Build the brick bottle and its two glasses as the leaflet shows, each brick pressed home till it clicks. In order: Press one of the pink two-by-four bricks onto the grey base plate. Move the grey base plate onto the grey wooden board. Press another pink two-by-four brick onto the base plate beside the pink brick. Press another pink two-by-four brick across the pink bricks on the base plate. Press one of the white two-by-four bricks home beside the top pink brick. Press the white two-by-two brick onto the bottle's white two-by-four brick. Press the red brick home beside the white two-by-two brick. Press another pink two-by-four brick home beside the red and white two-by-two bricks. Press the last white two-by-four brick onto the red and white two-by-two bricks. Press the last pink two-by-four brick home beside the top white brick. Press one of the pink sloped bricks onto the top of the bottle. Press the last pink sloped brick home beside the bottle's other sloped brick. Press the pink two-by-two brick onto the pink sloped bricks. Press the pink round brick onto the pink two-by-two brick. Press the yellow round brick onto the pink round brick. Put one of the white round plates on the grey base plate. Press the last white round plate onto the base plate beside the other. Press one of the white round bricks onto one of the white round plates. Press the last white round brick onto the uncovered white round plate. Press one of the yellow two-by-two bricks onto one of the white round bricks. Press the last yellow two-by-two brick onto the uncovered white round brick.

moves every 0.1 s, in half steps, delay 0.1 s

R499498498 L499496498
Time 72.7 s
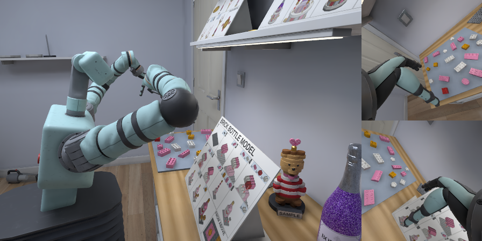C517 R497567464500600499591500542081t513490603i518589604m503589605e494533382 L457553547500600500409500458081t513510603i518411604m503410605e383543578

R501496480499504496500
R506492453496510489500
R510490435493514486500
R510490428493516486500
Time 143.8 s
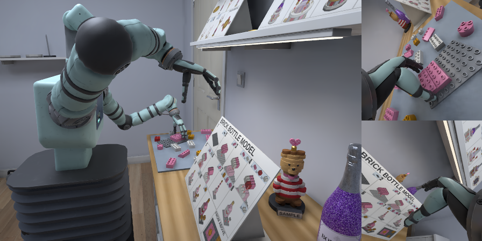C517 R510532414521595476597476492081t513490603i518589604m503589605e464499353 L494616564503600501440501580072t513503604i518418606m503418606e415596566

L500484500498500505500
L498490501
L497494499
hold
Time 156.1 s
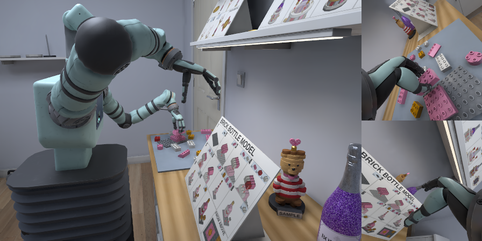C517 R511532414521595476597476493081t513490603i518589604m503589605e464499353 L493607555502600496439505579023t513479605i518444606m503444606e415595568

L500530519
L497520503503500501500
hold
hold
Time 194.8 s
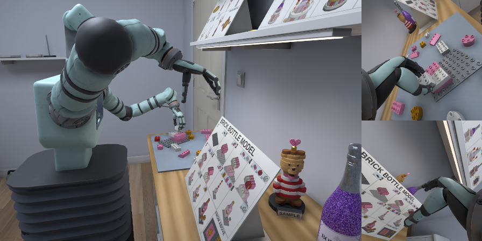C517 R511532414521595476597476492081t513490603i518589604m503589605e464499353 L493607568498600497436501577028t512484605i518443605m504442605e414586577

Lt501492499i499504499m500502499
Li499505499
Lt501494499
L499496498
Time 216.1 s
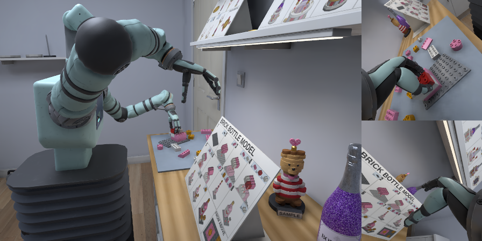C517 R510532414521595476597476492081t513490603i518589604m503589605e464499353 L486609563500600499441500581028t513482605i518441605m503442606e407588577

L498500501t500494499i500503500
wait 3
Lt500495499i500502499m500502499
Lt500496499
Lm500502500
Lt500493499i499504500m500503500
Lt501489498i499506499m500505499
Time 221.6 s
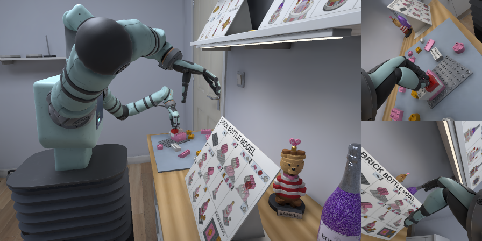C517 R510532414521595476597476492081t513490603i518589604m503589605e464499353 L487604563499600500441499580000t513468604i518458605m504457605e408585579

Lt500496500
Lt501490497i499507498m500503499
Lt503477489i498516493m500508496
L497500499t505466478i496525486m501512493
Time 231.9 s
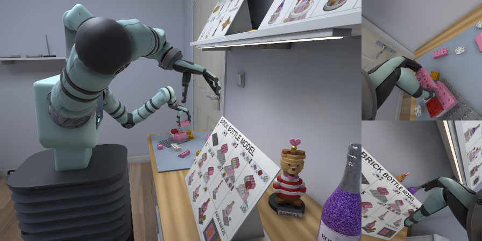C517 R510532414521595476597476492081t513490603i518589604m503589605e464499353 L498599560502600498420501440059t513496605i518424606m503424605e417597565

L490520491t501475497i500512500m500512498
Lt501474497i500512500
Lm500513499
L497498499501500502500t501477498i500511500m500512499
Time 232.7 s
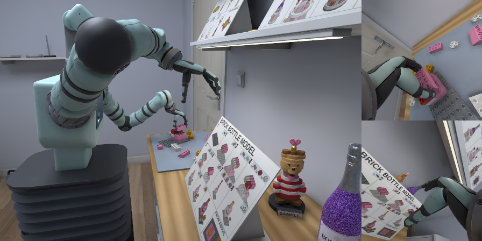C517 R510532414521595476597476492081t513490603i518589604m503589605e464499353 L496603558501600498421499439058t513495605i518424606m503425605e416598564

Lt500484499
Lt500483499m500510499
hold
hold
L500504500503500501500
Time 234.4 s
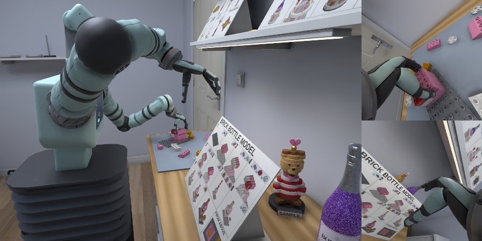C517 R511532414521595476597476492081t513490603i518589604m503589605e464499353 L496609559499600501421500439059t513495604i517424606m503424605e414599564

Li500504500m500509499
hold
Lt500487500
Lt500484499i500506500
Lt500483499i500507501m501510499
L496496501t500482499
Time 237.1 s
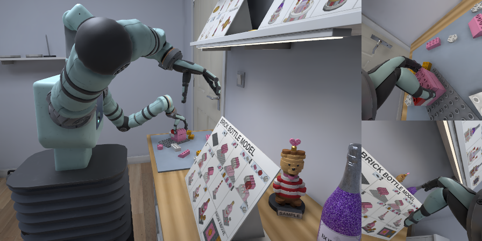C517 R511532414521595476597476492081t513490603i518589604m503589605e464499353 L496609559498600501421499439062t513497605i518423606m503423606e414599564

L498480501499500498500t500502500i500498500m500498500
L500480500497500497500t500505500i500495500m500495500
L498482501t500506500
L498484501
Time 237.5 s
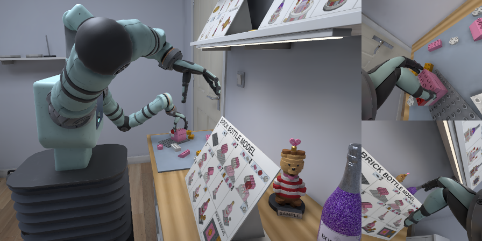C517 R510532414521595476597476492081t513490603i518589604m503589605e464499353 L496606559500600500421500439070t513501605i518418606m503419606e415598564

L498488501499500498500i500501500
Li500501499
hold
hold
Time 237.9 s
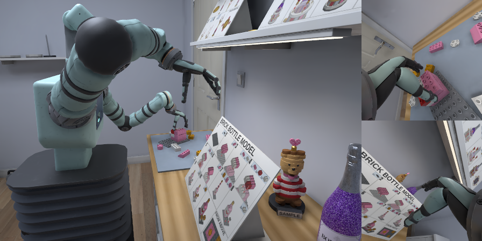C517 R511532414521595476597476492081t513490603i518589604m503589605e464499353 L496604559500600500421500439074t513504605i518418606m503418606e416598564

Lt500499500i500501500m500501500
Lt500493500i500507500m500507500
Lt500488500i500512500m501511500
Lt500489500i500512500m500512500
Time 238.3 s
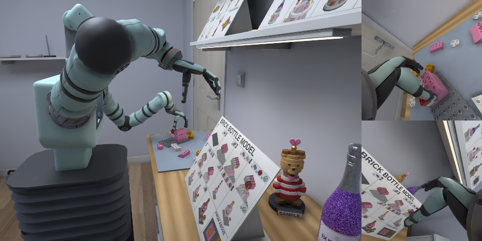C517 R511532414521595476597476492081t513490603i518589604m503589605e464499353 L496604559500600500421500439061t513498605i518425605m503424606e416598564

Lt500490500i500512500m500512500
Lt500490500i500512500m500512500
Lt500490500i500512500m500512500
Lt500490500i500506500m500506500
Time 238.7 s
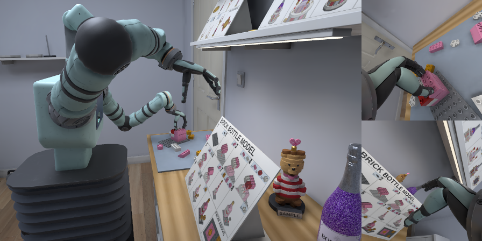C517 R510532414521595476597476492081t513490603i518589604m503589605e464499353 L496604559500600500421500439037t513487605i518438605m503437606e416598564

Lt500491500i500504500m500505500
Lt501493499i499507499m500504499
Lt500499500i500502500m500502500
Lt500499500m500501500
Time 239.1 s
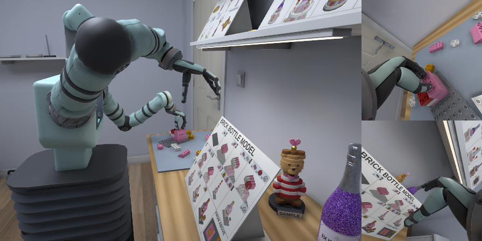C517 R511532414521595476597476492081t513490603i518589604m503589605e464499353 L496604559500600500421500439020t513478605i518446605m503444605e416598564

hold
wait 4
L497500499
L497504499
L500506500
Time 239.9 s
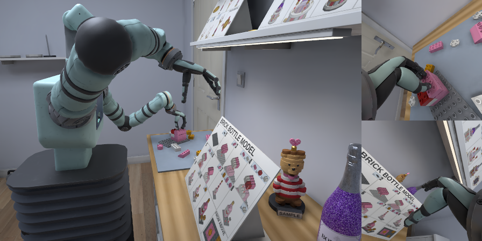C517 R511532414521595476597476492081t513490603i518589604m503589605e464499353 L496605559500600500421500439020t513477605i518445605m503444605e415598564

L500506500
L497510499
L497516499t500501500
L497520499i500499500
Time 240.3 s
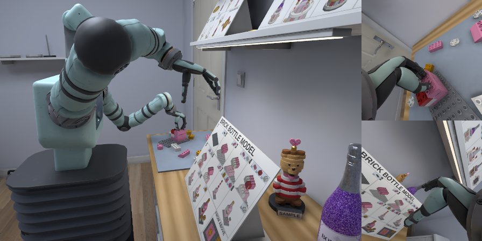C517 R510532414521595476597476492081t513490603i518589604m503589605e464499353 L496606559501600500421501439017t512476604i518445605m503446604e414598564

L498524501m500498501
L500524500t501503500m500498501
L500526500i499498500
L500528500t501503501m500497502
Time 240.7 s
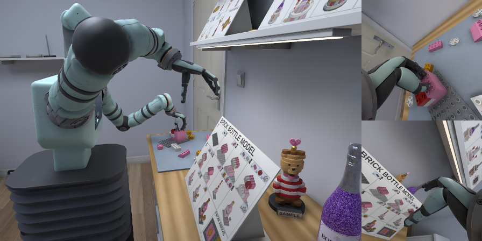C517 R510532413521595476597476492081t513490603i518589604m503589605e464499353 L496607559501600500421501439017t512475603i518445605m503446604e414598564

Lt501504501m500496502
Lt501497500i500502500m500499501
Lt502496500i500503500m500500501
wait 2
L501514502
L501502504
L501490502
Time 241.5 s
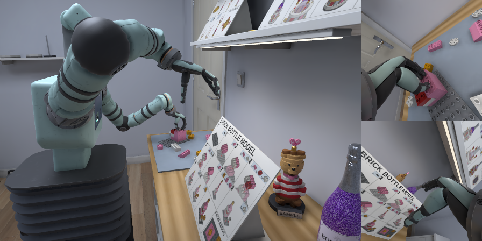C517 R510532414521595476597476492081t513490603i518589604m503589605e464499353 L496607559501600500421501439016t512475604i517446605m503446604e415599564

L498480501
L496480499t501496499i500502499m500501500
Lt500505501i500497500m500499500
Li500496501
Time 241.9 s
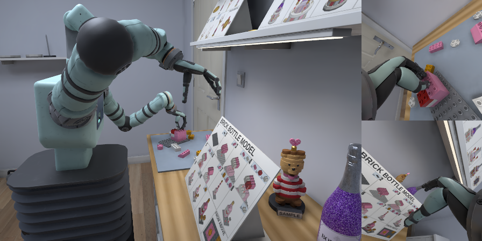C517 R511532414521595476597476492081t513490603i518589604m503589605e464499353 L497604560500600499421500439011t513471603i517448604m503446605e416598564

hold
hold
hold
L498498501
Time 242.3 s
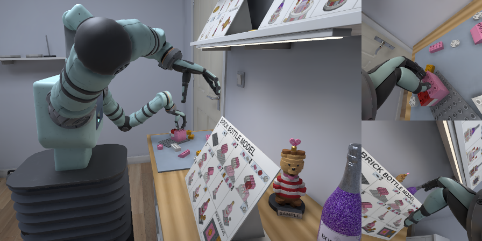C517 R510532414521595476597476492081t513490603i518589604m503589605e464499353 L496604559500600500421500439020t513477604i517444605m503445605e416598564

L498498501
hold
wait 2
L495480487500502500500t500506500i500495500m500494500
L491464469500506500500t500511500i500489500m500488500e520500491
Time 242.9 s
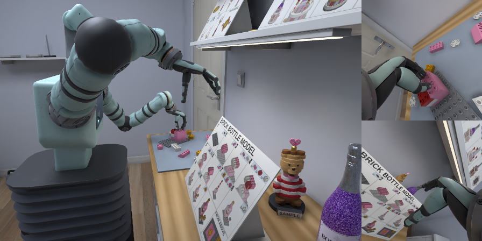C517 R510532414521595476597476492081t513490603i518589604m503589605e464499353 L496604559500600500421500439020t513477604i517444605m503445605e417598563

L486470443500512500500t500512500i500488500m500488500
L482484419500516500500
L477496413500516500500
L476508415501518502500
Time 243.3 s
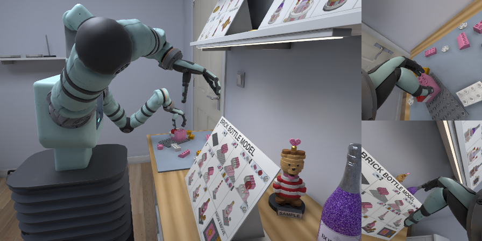C517 R510532414521595476597476492081t513490603i518589604m503589605e464499353 L493599546501600500415501447044t513489604i517432605m503432605e420602557

L479534431499518503500
L486554450498516501500
L493554475e470498522
L497542492500504500500
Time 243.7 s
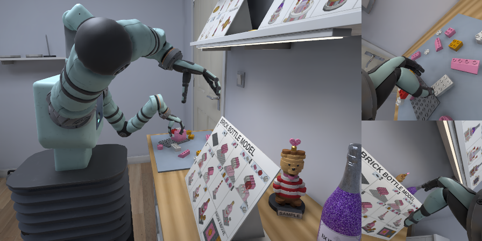C517 R510532414521595476597476492081t513490603i518589604m503589605e464499353 L490607532500600500410500457046t513490604i517431605m503432605e415604556

L498522501
L498506501
hold
hold
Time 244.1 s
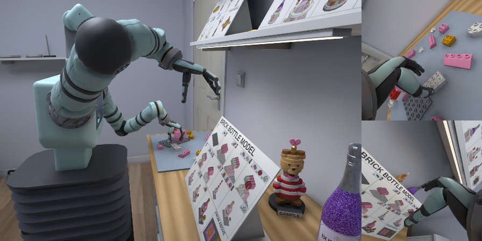C517 R511532414521595476597476492081t513490603i518589604m503589605e464499353 L490612532500600500409500458046t513490604i517431605m503432605e413603558

L498496501
hold
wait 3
L497508499
L499520498
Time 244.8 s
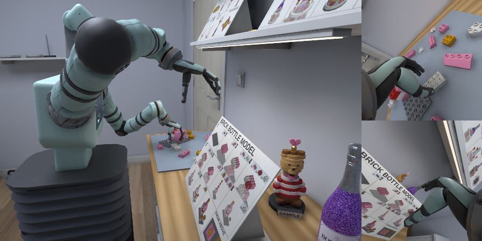C517 R511532414521595476597476492081t513490603i518589604m503589605e464499353 L490612532500600500409500458046t513490604i517431605m503432605e412603558

L499530496498500501500
L499532496
L499526498
L497516499
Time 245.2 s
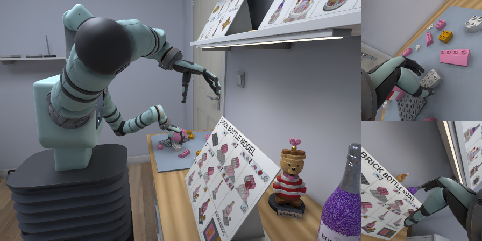C517 R510532414521595476597476492081t513490603i518589604m503589605e464499353 L490619531499600499409499458046t513490604i517431605m503432605e410603559

L497506499
hold
hold
Lt500496500i500503500m500502500
Lt500494500i500508500m500508500
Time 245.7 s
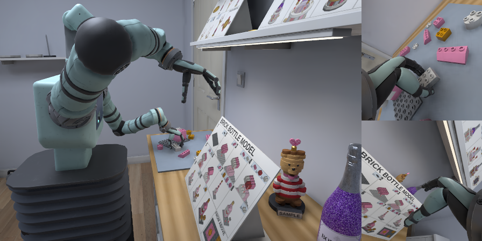C517 R511532414521595476597476492081t513490603i518589604m503589605e464499353 L490621531500600499409499458045t513489604i517432605m503432605e409603559

Li500505500m500505500
Lt500495500i500505500m500505500
Lt500496500i500505500m500504500
Lt500496500
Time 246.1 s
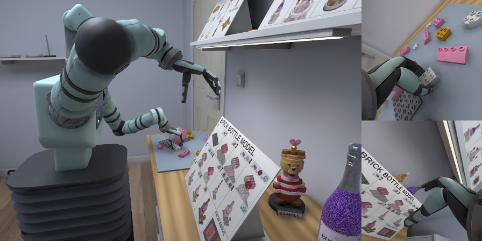C517 R511532414521595476597476492081t513490603i518589604m503589605e464499353 L490621531500600499409499458031t513483605i517439605m503439605e409603559

Lt500496499i500503499m500501500
Lt501485496i500509497m500504498
Lt502475492i500516495m500508497
hold
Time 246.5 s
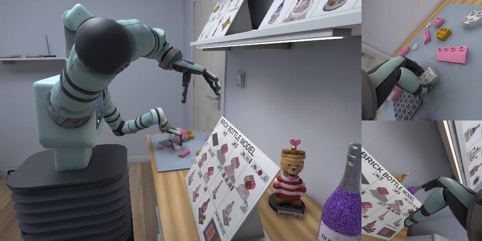C517 R511532414521595476597476492081t513490603i518589604m503589605e464499353 L490621531500600499409499458027t513480604i518441605m503441604e409603559

Li500516496m501508498
Lt502478493i499515496
Lt502481494i499513496m500507498
Lt501485497i499510498m500505499
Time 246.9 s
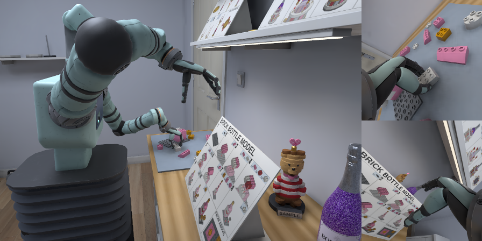C517 R511532414521595476597476492081t513490603i518589604m503589605e464499353 L490621531500600499409499458026t513480604i517441605m504441605e409603559

Lt501488497i500508498m500504499
Lt501490498i500507498m500503499
Lt500493499i500505499m500502500
hold
L498494501t501491498i500506499m500503499
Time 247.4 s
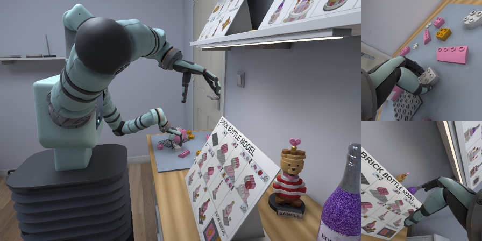C517 R511532414521595476597476492081t513490603i518589604m503589605e464499353 L490621531500600499409499458028t513481604i518441605m503440605e409603559

L497474499
L497450499500502500500t501492498i500505499
L497446499500514500500t500491498i500506499
L498452501500524500500t500490498i500507498e514478527
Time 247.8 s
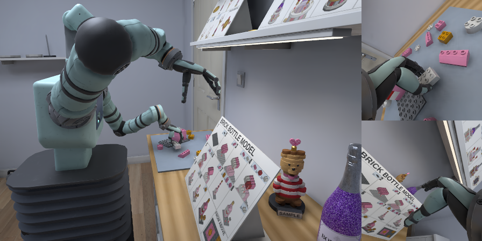C517 R511532414521595476597476492081t513490603i518589604m503589605e464499353 L490614531500600499408499460028t513481604i518441605m503441605e412603558

L499458503500530500500t501488497i499508498m500504499
L497458503500532500500
L496458508500532500500t501487497
L498460511498532501500
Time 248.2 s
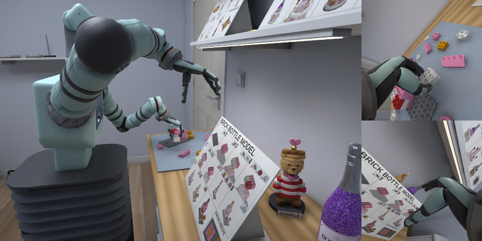C517 R510532414521595476597476492081t513490603i518589604m503589605e464499353 L490605531499600500402499482027t513481604i517441605m503441605e414597566

L499464515498532501500
L499468522500532500500
L499472528499532498500
L499478532498532501500
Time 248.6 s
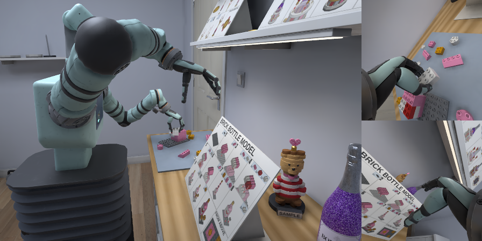C517 R511532414521595476597476492081t513490603i518589604m503589605e464499353 L490598535499600500400499507027t513481604i517441605m503441605e413591573

L498484535500532500500
L498488537499532498500e489492510
L500492536500532500500
L500494536500532500500
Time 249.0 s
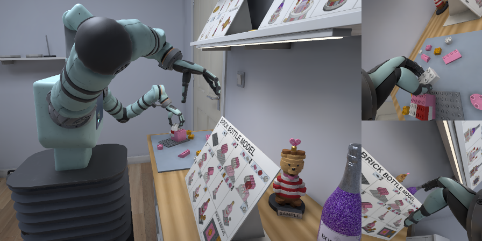C517 R510532414521595476597476493081t513490603i518589604m503589605e464499353 L490595543499600499405500531027t513481604i517441605m503441605e410588576

L501496538500532500500
L499498539500532500500
L499498539500532500500e506492504
L499498539500532500500
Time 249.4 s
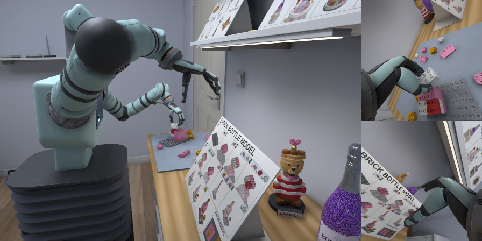C517 R510532414521595476597476493081t513490603i518589604m503589605e464499353 L490595552499600499416500554027t513481604i517441605m503441605e410586578

L501500538502532499500
L501500538502532499500
L500506542501528502500
L499512545501524502500
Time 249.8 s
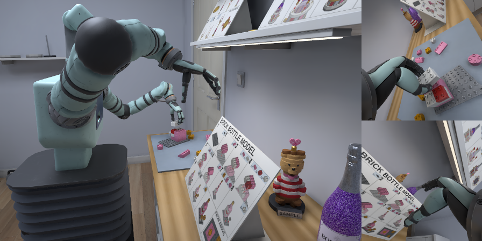C517 R510532414521595476597476493081t513490603i518589604m503589605e464499353 L490596561499600499431500573027t513481604i517441605m503441605e412583580

L497520533502514499500
L497528516e502518487
L498520505
hold
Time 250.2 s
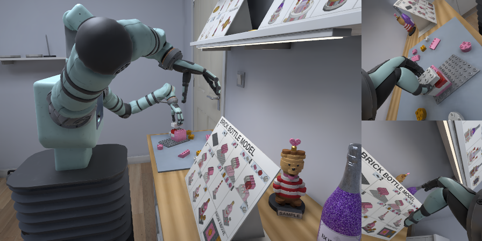C517 R510532414521595476597476493081t513490603i518589604m503589605e464499353 L490602567499600499438500578027t513481604i517441605m503441605e412585579

L499498498
Lt500488498
hold
hold
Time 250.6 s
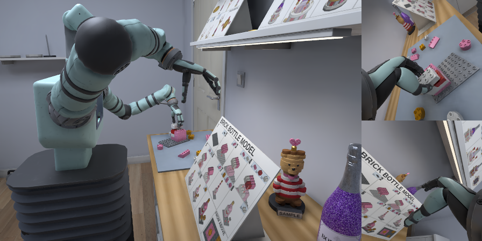C517 R510532414521595476597476492081t513490603i518589604m503589605e464499353 L491602567499600500438499578027t513481604i517441605m503441605e412585579

L497496499t501489498i500507499
L497494499t501490498i501506499
Lt501492498i501505499m500503499
Lt500493498
